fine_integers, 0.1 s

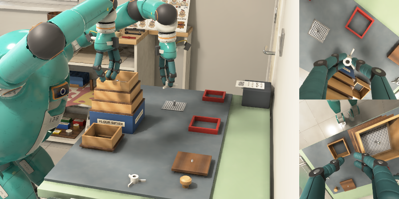R 370 -94 225, 0 0 -100, 33 94 0, 22, tips 0 -20 145, 12 19 147, -12 19 147. L 552 31 179, 7 3 -100, 51 -86 1, 10, tips 0 13 145, 12 -13 146, -12 -15 146. Base. Camera 832 -1354 688, -23 90 -38, 97 25 1
37029,-9409,22506,-5213,-30952,-41,2214,0,-2021,14540,1152,1904,14688,-1152,1901,14659,55235,3145,17942,-30145,-8232,-1148,1008,0,1302,14474,1152,-1318,14621,-1152,-1515,14605,0,0,0

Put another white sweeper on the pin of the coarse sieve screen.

37085,-12039,19675,-3082,-31225,-32,2211,0,-2029,14617,1151,1973,14697,-1152,1933,14689,51033,2426,21508,-29460,-10098,-953,0,0,-4,13849,1152,-199,14170,-1151,-496,14173,-3,1,0
